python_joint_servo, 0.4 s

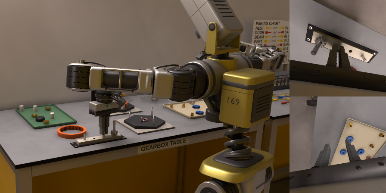R joints 97 85 -80 125 -80 104 -65, 318 -351 1022, 0 0 -100, 97 26 0, 40. L joints 94 47 -105 108 89 -78 55, 423 190 890, 0 0 -100, 9 100 0, 7. Torso joints 397. Base. Camera -666 1165 1409, 65 -72 -25, -73 -68 4
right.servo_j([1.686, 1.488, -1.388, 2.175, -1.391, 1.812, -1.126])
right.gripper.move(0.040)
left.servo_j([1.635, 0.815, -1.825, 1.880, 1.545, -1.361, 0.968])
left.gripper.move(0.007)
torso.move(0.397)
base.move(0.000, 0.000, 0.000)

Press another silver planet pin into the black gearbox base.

left.servo_j([1.655, 0.820, -1.809, 1.886, 1.567, -1.386, 0.966])
left.gripper.move(0.000)
